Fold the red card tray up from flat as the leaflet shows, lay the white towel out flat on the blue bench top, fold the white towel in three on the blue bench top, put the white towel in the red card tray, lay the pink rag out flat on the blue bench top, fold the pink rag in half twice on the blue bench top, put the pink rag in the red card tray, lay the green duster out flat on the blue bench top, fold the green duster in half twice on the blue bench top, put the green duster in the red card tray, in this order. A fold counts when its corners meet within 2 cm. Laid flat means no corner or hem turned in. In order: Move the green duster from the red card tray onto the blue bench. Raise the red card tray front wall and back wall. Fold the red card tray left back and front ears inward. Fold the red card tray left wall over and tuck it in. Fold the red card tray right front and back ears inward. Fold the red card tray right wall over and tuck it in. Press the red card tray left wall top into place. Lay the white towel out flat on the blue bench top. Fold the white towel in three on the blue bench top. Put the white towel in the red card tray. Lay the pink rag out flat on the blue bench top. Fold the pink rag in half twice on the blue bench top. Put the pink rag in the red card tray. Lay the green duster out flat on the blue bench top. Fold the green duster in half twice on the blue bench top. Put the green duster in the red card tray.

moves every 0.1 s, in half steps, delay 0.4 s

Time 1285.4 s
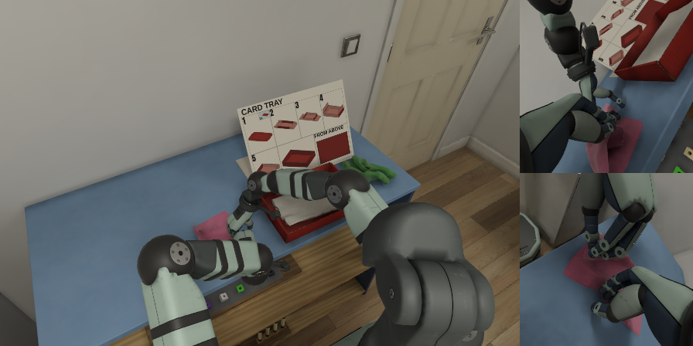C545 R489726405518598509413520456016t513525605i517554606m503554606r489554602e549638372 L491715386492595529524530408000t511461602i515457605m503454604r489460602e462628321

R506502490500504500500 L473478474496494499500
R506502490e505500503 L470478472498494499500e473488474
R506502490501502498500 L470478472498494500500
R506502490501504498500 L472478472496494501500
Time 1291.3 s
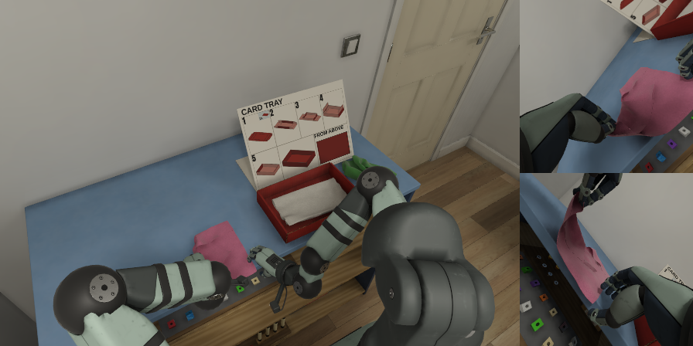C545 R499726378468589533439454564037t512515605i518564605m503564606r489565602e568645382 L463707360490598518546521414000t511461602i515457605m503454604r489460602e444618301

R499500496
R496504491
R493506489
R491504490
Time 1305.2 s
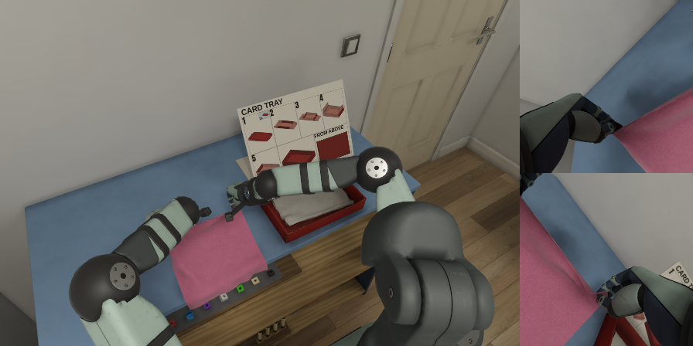C545 R483698409496600505447493585000t513539601i518547604m504550604r489546602e558621369 L437695385495600505572507431000t512461602i515457605m503455604r489460602e449617306

R490512519 L491512521500500500500
R493510514 L491512515
R495510514 L493510512
R495510514 L495506514
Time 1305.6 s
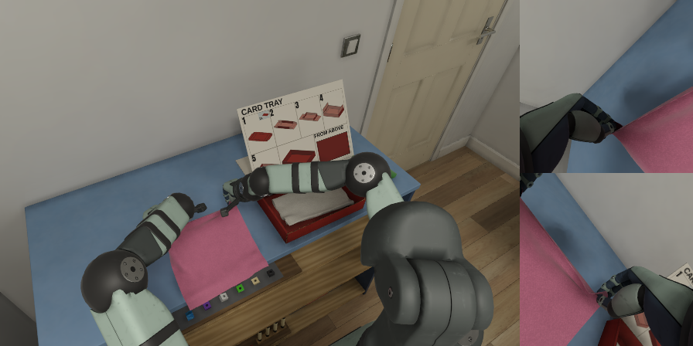C545 R480701415497600505447494585000t513539601i518547604m504550604r489546602e554626370 L434699391496600504572506431000t512461602i515457605m503455604r489460602e450622311

R493510514 L494506516
R493508512 L493508514
R497504505 L496504507
R502502500
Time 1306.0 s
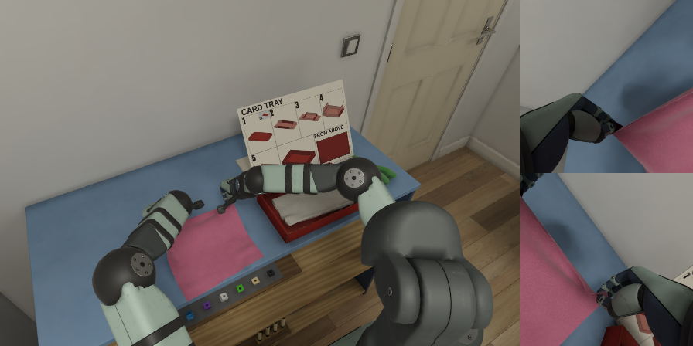C545 R478704419498600505447494585000t513539601i518547604m504550604r489546602e551629370 L431701395496600504572506431000t512461602i515457605m503455604r489460602e451625314

hold
hold
hold
hold
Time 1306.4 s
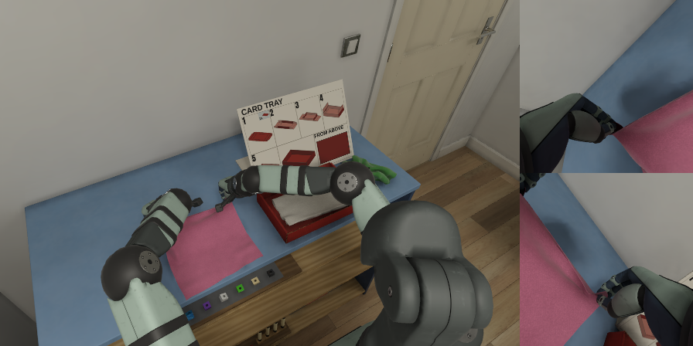C545 R476706421497600505447495585000t513539601i518547604m504550604r489546602e549631370 L430703398496600504572505431000t512461602i515457605m503455604r489460602e452627315

R502498500
R502498501
hold
hold
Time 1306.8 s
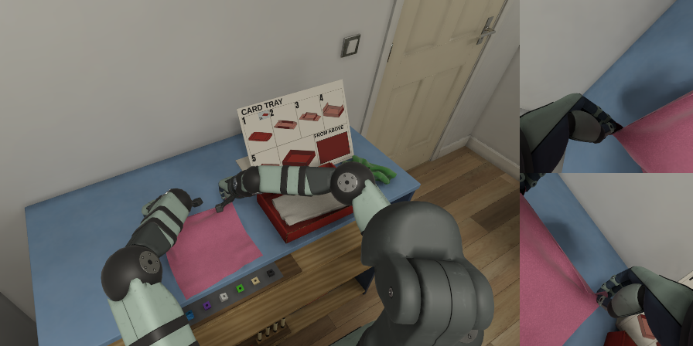C545 R476706421497600505447494585000t513539601i518547604m504550604r489546602e549631370 L430703398496600504572506431000t512461602i515457605m503455604r489460602e452627315

hold
R503498497 L499498504500494500500
R506498499500498502500 L498498509500488500500
R508500500500496502500 L499498511500486500500
R508500500500496500500 L497496511500484500500
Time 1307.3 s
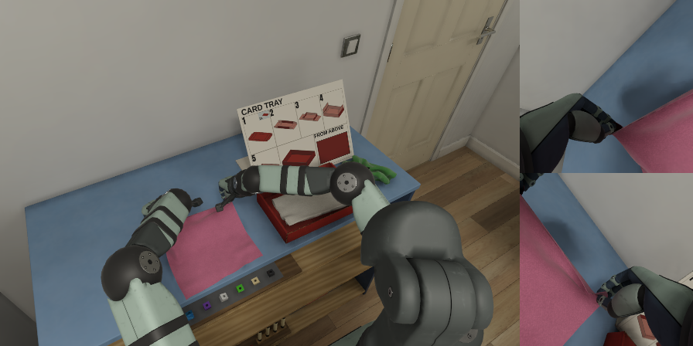C545 R476705422497600505447494585000t513539601i518547604m504550604r489546602e549631370 L430703398496600504572506431000t512461602i515457605m503455604r489460602e452627315

R508500498 L494496510500484500500
R506502499500498500500 L495496505500484500500
R509502494500496500500e511510510 L502498493502482500500
R512502489502494501500 L511498479504480499500
